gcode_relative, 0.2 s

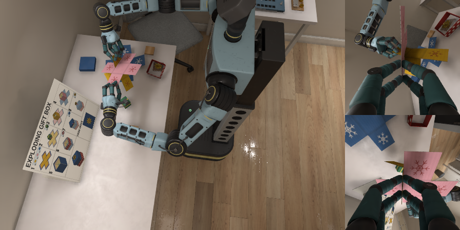R 565 -21 1033, -25 49 -84, -91 17 38, 0, tips 19 -5 130, 19 6 130, -19 5 131, -19 -6 129. L 549 133 1029, 15 -98 -13, -35 7 -93, 0, tips 19 3 129, 19 -7 131, -19 -5 130, -19 6 131. Base. Camera 220 677 2118, 3 -37 -93, -99 -13 2

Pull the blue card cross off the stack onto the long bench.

T1 G91 G1 X-0.4 Y-1.1 Z0.3
